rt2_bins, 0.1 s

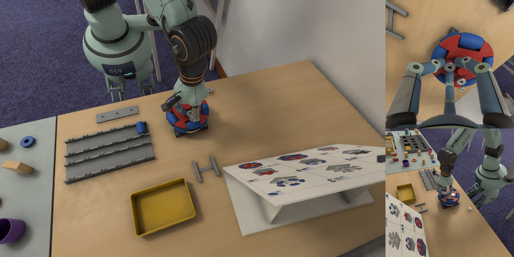R 458 279 92, -1 0 -100, -99 -14 1, 23, tips 0 -19 147, 16 9 147, -18 10 147. Base. Camera 791 215 572, -49 11 -86, 17 98 3

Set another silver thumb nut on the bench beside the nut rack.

0 128 128 128 128 128 128 246 128 129 128 128 128 128 129 127 128 128 128 128
